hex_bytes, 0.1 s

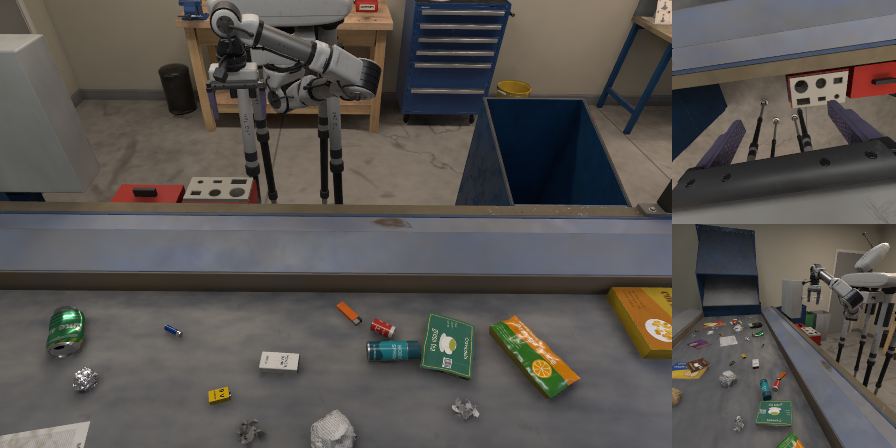R -241 505 994, 0 100 0, -99 0 -10, 110. Base. Camera 1756, 1 67 75, 100 -1 0

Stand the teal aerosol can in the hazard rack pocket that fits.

80080080080080080000084E8EF7EA
